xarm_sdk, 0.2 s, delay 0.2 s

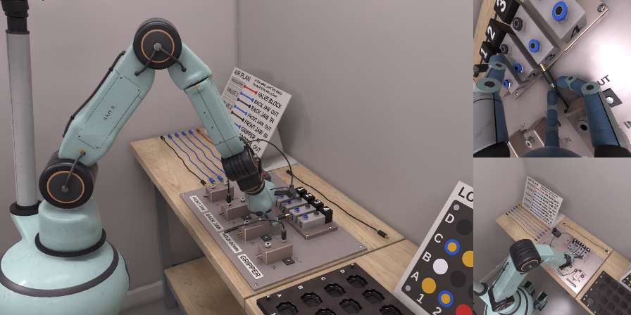R 458 -172 21, 51 5 -86, -85 -8 -51, 65, tips 0 -86 146, 15 9 146, -15 9 146. Camera -279 -1015 755, 53 73 -44, 81 -59 -2
arm.set_servo_cartesian([458.2, -171.5, 20.9, -149.0, -0.1, -84.6])
arm.set_gripper_position(388)
arm.move_thumb(0.0, -86.3, 145.5)
arm.move_index(15.1, 8.6, 146.4)
arm.move_middle(-15.3, 8.7, 146.3)

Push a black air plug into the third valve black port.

arm.set_servo_cartesian([458.4, -171.7, 17.2, -149.4, 0.3, -84.6])
arm.set_gripper_position(387)
arm.move_index(15.2, 8.6, 146.3)
arm.move_middle(-15.4, 8.8, 146.3)
